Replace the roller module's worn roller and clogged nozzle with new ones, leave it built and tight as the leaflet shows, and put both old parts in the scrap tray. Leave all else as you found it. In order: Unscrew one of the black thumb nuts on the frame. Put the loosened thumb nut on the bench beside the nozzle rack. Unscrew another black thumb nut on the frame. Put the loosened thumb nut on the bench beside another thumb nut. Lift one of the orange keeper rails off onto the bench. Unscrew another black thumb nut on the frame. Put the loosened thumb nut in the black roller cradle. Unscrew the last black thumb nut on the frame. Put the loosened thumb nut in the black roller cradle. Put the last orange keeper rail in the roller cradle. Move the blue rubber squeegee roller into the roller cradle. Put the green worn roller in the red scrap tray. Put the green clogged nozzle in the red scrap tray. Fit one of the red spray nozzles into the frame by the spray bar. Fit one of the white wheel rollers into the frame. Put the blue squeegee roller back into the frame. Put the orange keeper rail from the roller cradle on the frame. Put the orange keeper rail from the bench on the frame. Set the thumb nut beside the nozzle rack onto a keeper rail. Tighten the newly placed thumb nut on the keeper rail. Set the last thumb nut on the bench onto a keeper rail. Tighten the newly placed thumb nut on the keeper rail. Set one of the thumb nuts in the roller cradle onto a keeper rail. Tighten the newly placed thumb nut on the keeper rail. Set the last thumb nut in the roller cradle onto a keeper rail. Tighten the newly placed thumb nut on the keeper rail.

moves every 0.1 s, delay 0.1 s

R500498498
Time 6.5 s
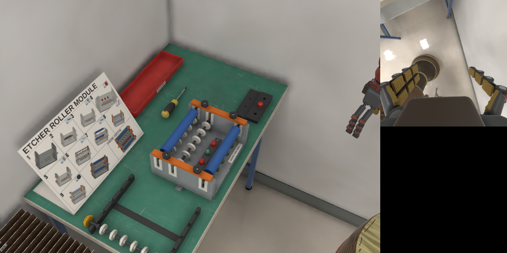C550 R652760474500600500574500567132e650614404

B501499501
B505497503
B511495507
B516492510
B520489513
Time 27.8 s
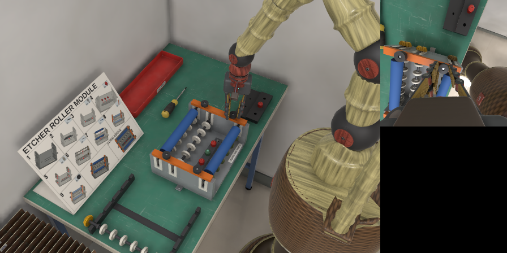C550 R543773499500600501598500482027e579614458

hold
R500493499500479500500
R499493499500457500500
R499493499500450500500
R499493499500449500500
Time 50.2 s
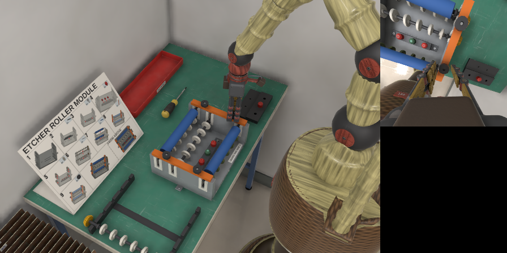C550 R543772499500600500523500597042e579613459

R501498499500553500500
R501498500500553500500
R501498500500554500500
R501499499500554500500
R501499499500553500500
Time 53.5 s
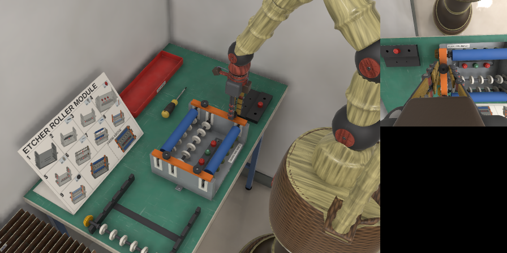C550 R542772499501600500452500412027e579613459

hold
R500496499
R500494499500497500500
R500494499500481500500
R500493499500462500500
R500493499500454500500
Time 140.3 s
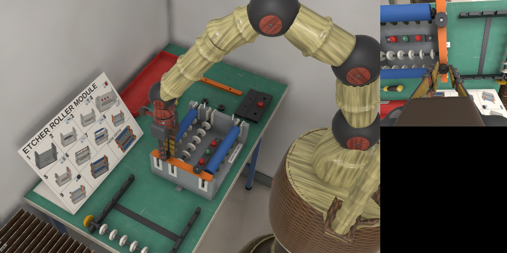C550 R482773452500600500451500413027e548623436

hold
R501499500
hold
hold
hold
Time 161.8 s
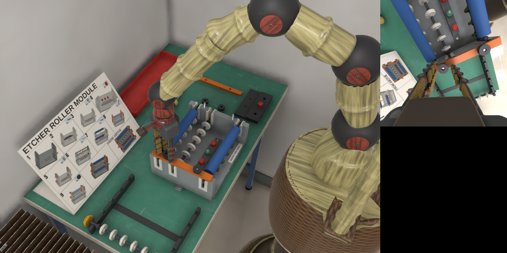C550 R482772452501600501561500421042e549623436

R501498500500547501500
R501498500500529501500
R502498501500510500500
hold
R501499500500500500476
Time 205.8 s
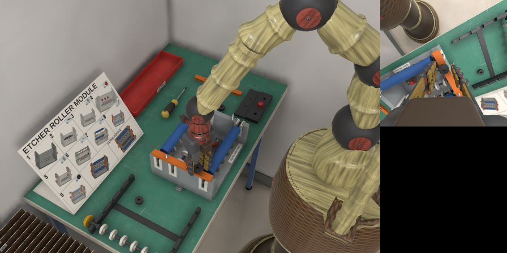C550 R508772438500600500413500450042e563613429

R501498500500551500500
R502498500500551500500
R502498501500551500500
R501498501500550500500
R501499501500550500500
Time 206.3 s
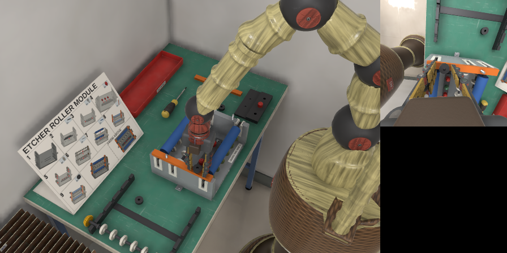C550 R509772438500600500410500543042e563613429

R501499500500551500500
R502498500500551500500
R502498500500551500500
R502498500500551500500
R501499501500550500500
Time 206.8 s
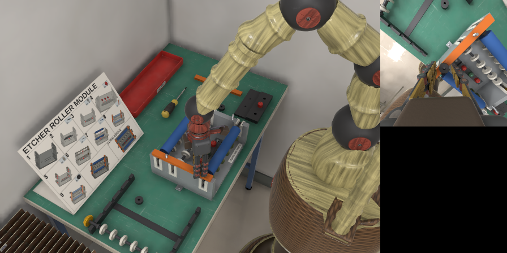C550 R509772438500600500483500599042e563613429

R501499501500550501500
R502499500500551501500
R502498500500551500500
R502498500500550500500
R501498500500550500500
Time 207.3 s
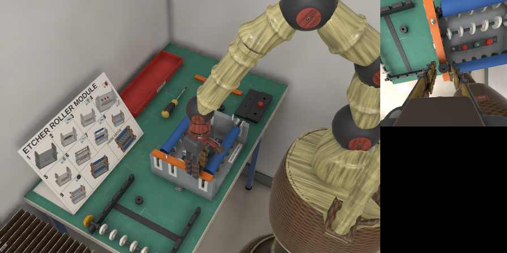C550 R509772437500600501571500570042e563613429

R501499500500551500500
R501499500500551500500
R502498501500551500500
R502498501500551500500
R501498500500550501500
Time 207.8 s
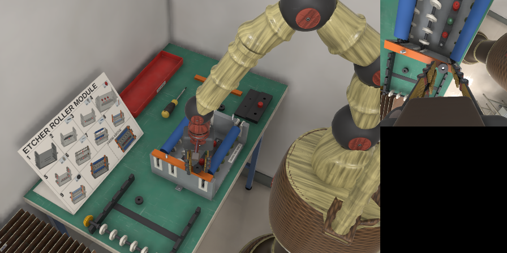C550 R509772437501600501598499482042e563614429

R501499500500550501500
R502499500500551500500
R502498500500551500500
R501498500500551500500
R501498501500547500500
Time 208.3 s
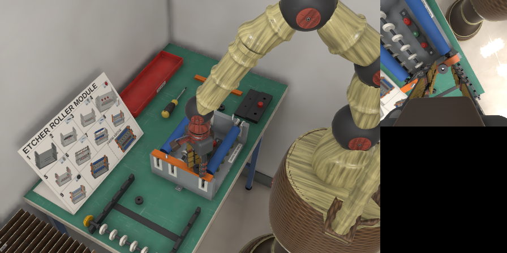C550 R508772437501600500550500414042e563614429

R501499501500529501500
R501499500500510501500
R502498500
R502498500500500500476
hold
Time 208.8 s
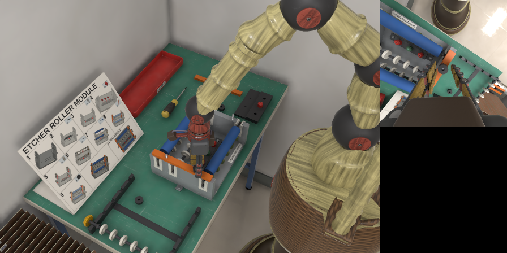C550 R508772437501600500507500400042e563614429

hold
hold
hold
hold
hold
hold
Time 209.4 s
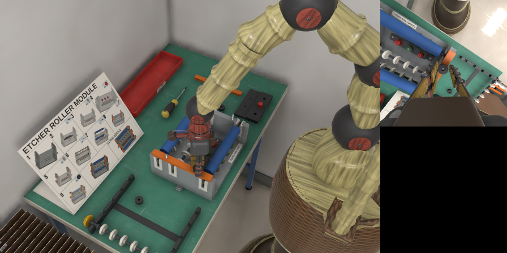C550 R508772438501600500507500400028e563614429

hold
hold
hold
hold
R502496499
R502494499500496500500
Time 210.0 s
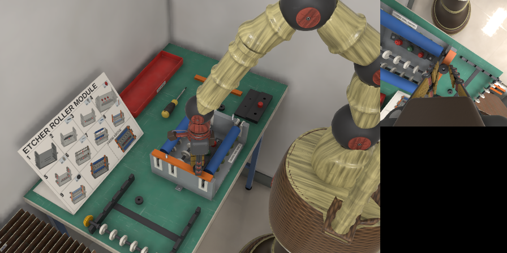C550 R508772438501600500507500400027e563614429

R502493499500479500500
R502493499500460500500
R502493499500452500500
R502493499500450500500
R502493499500450500500
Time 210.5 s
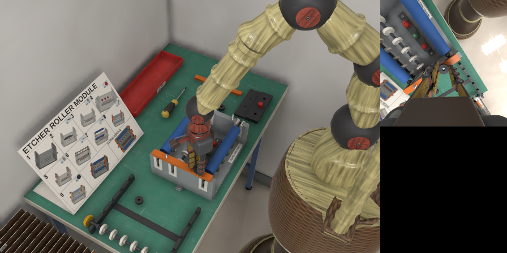C550 R508772438500600501545500411027e564613429

R502493499500450499500
R502493499500450499500
R502493499499449500500
R502493499499449500500
R503493498500450499500
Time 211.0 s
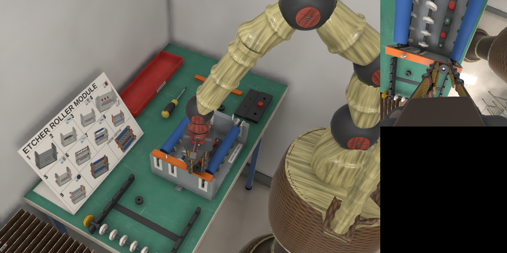C550 R508772438500600501600500492027e564613429

R503494498500450499500
R503494498499450499500
R503494499499450499500
R503494499499453499500
R503494499500470499500
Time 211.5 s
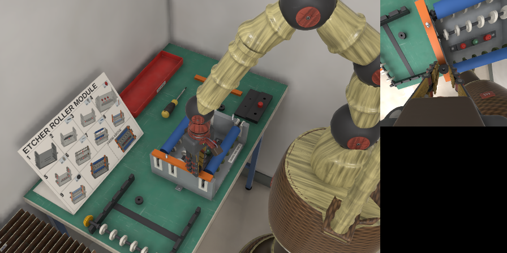C550 R508771438499600501565500576027e564613429

hold
hold
R503494499
R503489499
R503486500
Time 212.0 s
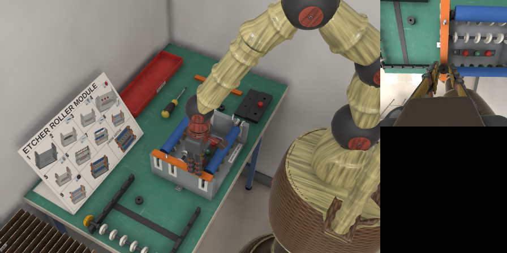C550 R508770438499600501544499590027e565612428

R500487499
R492494490
R483500480
R479502475
R480502474
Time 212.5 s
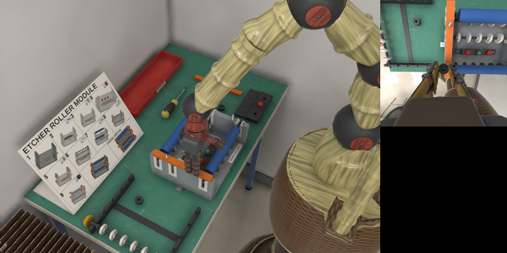C550 R507766434500600501544499590027e564611426

R481502474
R482503476
R485511480499501501500
R487519484499502501500
R488523486499502501500
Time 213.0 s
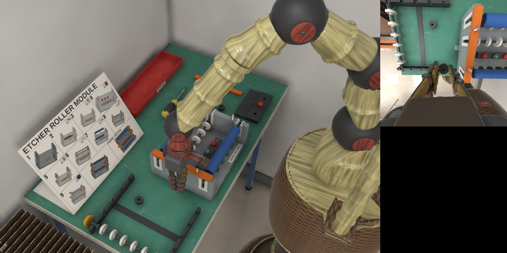C550 R494770419500600501544499590027e556616420

R488523486499502501500
R489523486499503501500
R490524487500503501500
R495530492
R500535498
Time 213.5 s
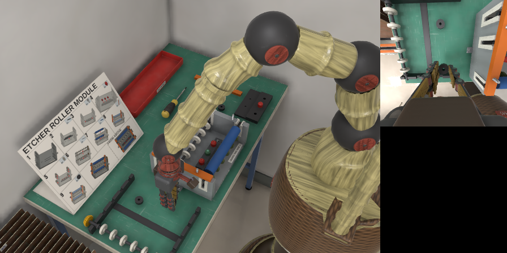C550 R487784411500600501548499587027e544627415

R502538501
R502535502
R503524502
R502512501
R501506501
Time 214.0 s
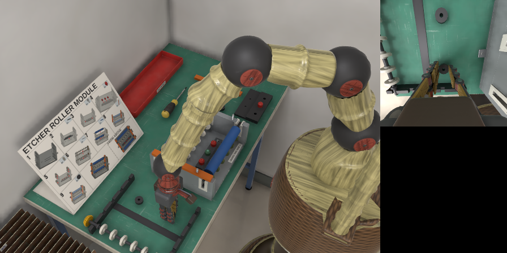C550 R487803411500600501549499587027e534640414

R502506501
hold
R501502500
hold
hold
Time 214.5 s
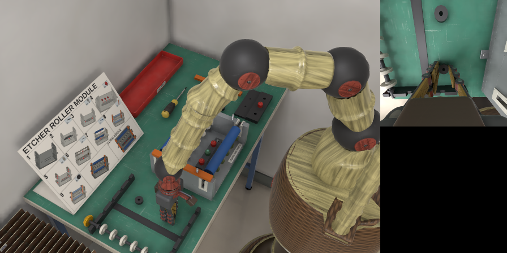C550 R487805411499600501549500587027e533642414

R501501500500500500515
hold
hold
hold
hold
R501498501
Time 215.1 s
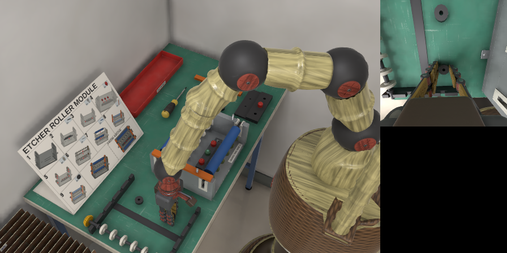C550 R487805411499600501549499587031e532642414

hold
hold
hold
hold
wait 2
R502487500
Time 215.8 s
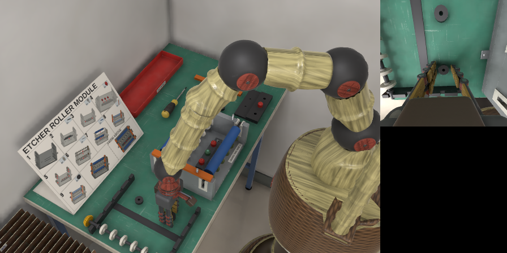C550 R486805411499600501549500587042e533642414

R502475500
R502469500
R502469502
R503467510
R505464518
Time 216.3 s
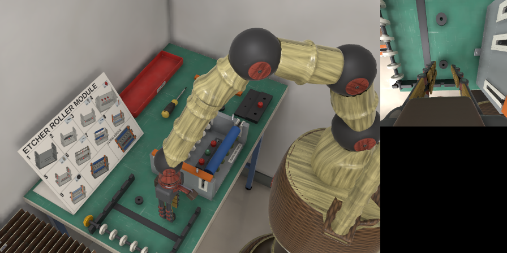C550 R487794411499600501549500587042e539633415

R506463521
R505462521
R506462521500500499500
R507465522
R507477525
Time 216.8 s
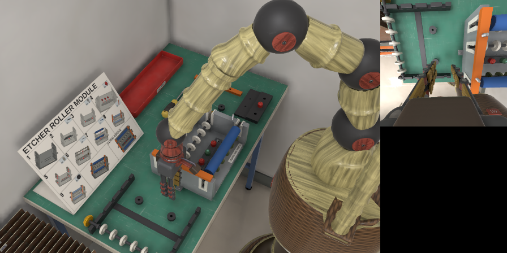C550 R489775422499600500548500587042e551620421

R509491529
R510498531
R509498532500501500500
R510497531
R510499528
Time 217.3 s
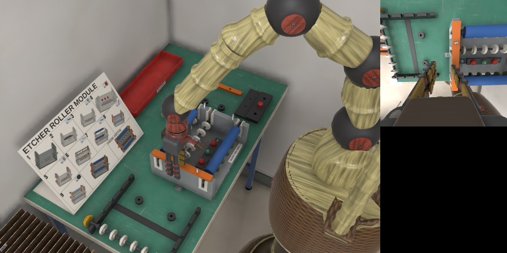C550 R493769437499600500549501587042e556616429

R507506517
R503513506
R501517500
R501515499501500500500
R502508500
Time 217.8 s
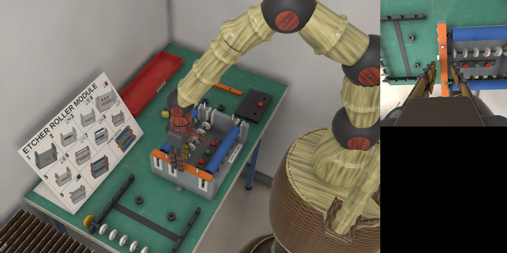C550 R495774445500600500549500587042e554619433

hold
hold
hold
R501499500500500500469
hold
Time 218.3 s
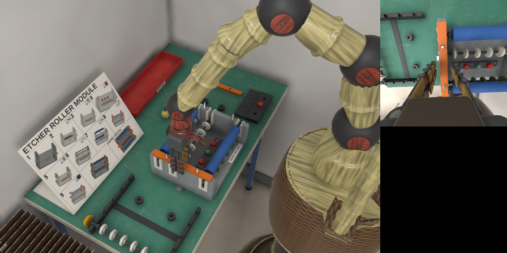C550 R496776445500600501549500587042e553620433

hold
hold
hold
hold
hold
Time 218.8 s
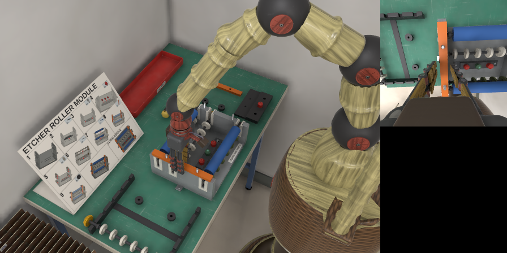C550 R495776445500600501549500587035e553620433

hold
hold
hold
hold
hold
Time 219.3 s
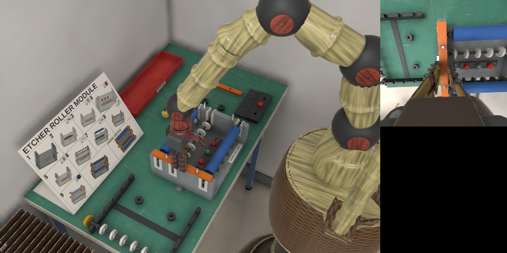C550 R496776445500600501549500587021e553620433

hold
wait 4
R501493501
R502488501
R502486500
R502487500
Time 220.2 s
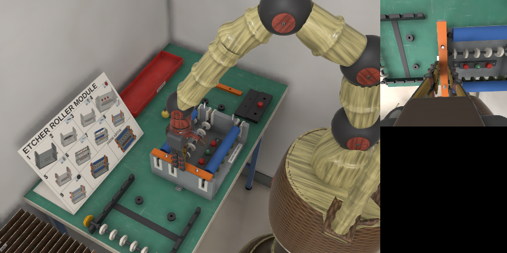C550 R495774445500600501549500587021e554619433

R501487500
R501487500
R502487500
R502488501
R501492501
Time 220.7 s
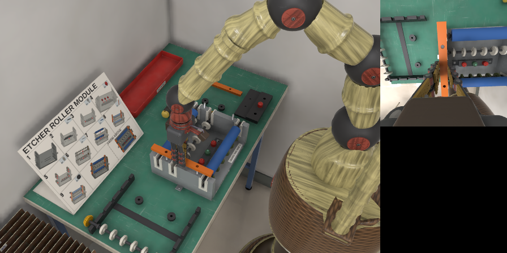C550 R496768445500600501549500587021e558615432

hold
hold
hold
R502498500
R496499494
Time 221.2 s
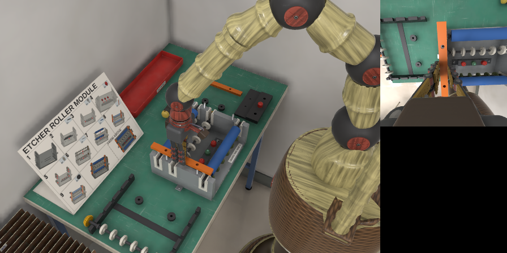C550 R495767445500600501549500587021e559615432

R484502483
R474505475
R470505472
R475511477
R485524485
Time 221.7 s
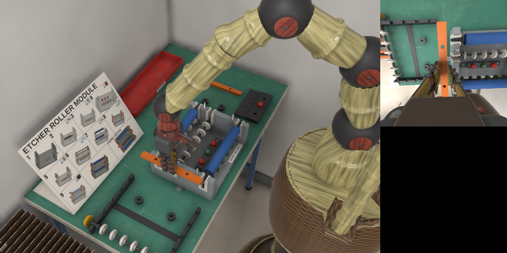C550 R487768437500600501549499587021e551619428

R491534491
R491536494
R493536495
R497537497
R502529500
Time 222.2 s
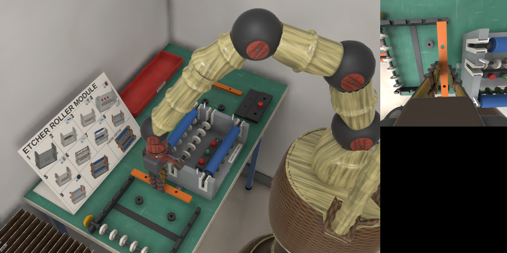C550 R478786429501600501549499587021e538632425

R503513501
hold
hold
hold
R501514500
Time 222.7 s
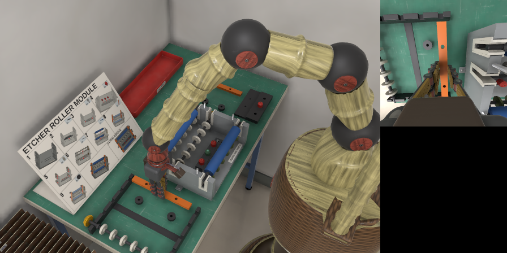C550 R478794429500600501549500587021e535637426

R501527500
R501525501
R501512501
R502505501
R503504500
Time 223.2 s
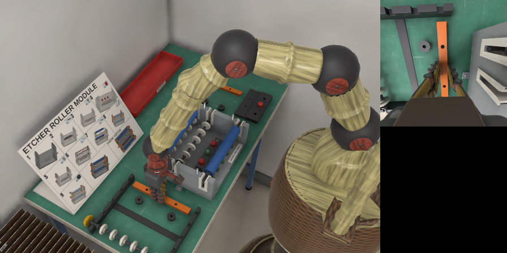C550 R477804429500600501549499587021e530644426

R502502500
R501501500
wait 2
R501501500500500500521
hold
R501500500
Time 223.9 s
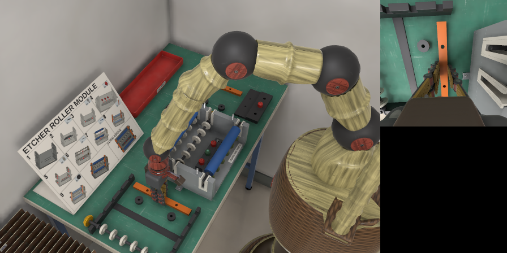C550 R478805429500600501549499587021e529645426

hold
hold
hold
hold
hold
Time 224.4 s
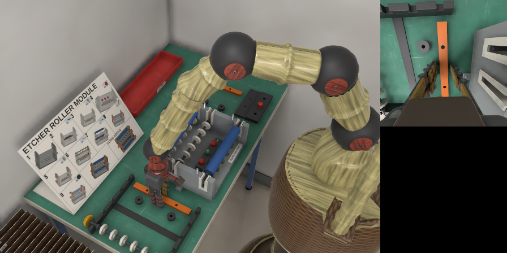C550 R478806429500600501549499587042e529645426

hold
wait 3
R502486500
R502474500
R501468500
R503469500500499500500
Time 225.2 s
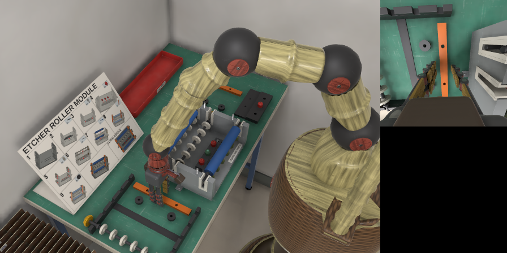C550 R478801429500600501549500587042e532641426

R505466502500494500500
R507462503500488500500
R509460504500485500500
R509460504500484499500
R509461504500484499500
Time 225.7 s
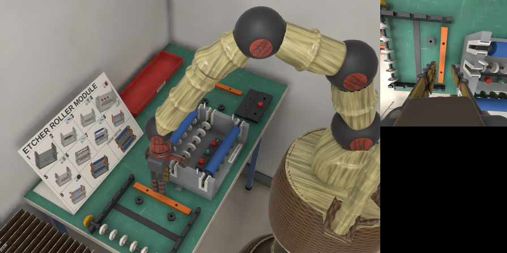C550 R480782430499600501536500593042e542627426

R510463504500484499518
R515476509500484499500
R520489514500484500500
R523497516500484499500
R522496516500484500500
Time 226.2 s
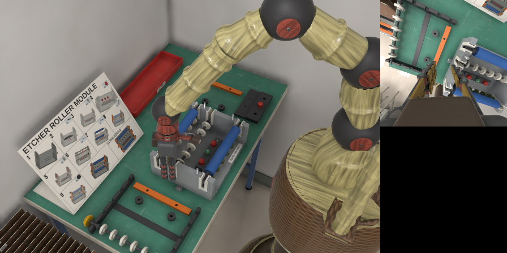C550 R487767434499600500506500600042e554617427

R523496516500484500500
R524496515500484499500
R523496516500484499500
R523497516501484500500
R523497516501484500500
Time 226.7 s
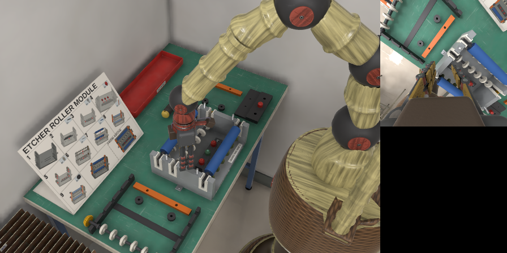C550 R499766443499600499475500597049e561613431

R523497516500485500500
R523500516500485500500
R525504515501484499500
R524505515501484499500
R524505515500485500500
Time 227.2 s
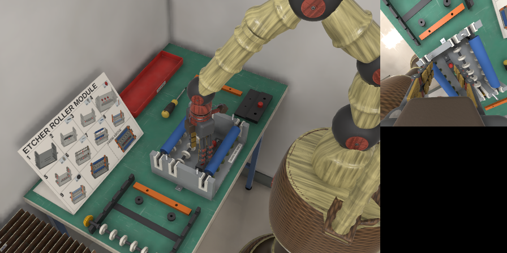C550 R511767451499600500447500585060e568611434

R525505515500485500500
R526505515501484500500
R525506515501484500500
R525506514500485500500
R524505515500485500500
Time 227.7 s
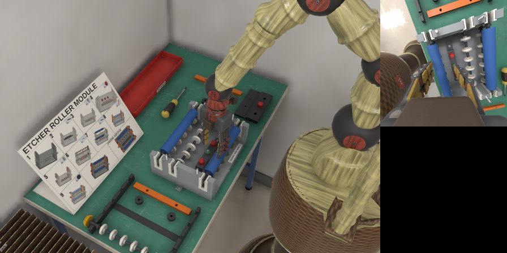C550 R524770459499600500425500566060e572611439

R523505514501485499500
R515503509501491499500
hold
hold
R501498499500500500500
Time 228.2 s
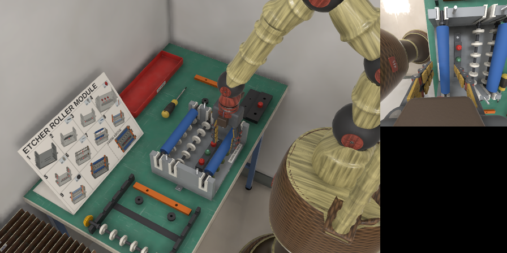C550 R532773465500600499413500550060e575611442

R501498500
hold
hold
hold
R501500500
hold
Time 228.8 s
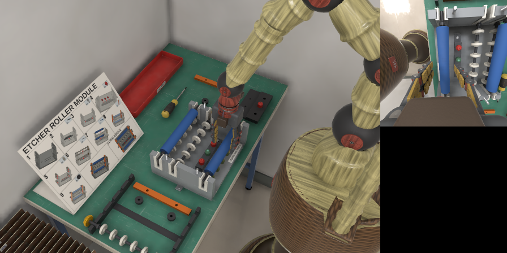C550 R532773465500600499413500549060e575611442

hold
hold
R502506501
R501513501
R500516501
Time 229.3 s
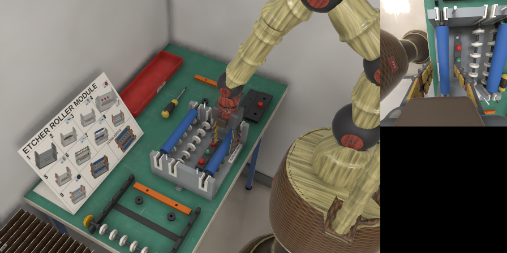C550 R532774465500600499413500550060e573612442

R499515502
R501515501
R501514501
R501508501
hold
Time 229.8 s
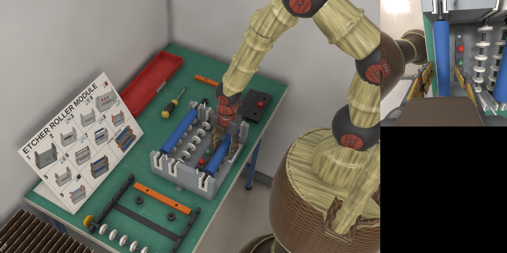C550 R532784465500600499413501550060e567618446

R502498500
hold
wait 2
R501499500500500500465
hold
hold
